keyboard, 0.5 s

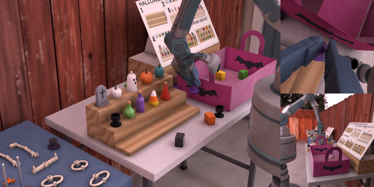R 235 747 1648, 41 85 34, 82 -18 -54, 11. Base. Camera 861, 0 43 90, 100 1 0

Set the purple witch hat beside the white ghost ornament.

> a3 r95 s1 x4
